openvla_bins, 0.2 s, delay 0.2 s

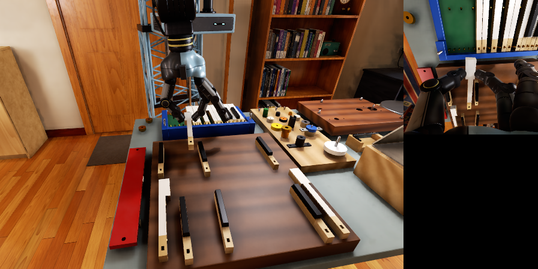R -39 -57 612, 7 86 51, 99 -10 4, 17, tips 0 -22 175, 30 102 173, 0 18 178, -30 102 173. Camera 337, 1 -86 -51

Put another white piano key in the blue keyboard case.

122 111 158 128 124 126 3 128 128 128 128 127 129 128 128 128 128 127 128
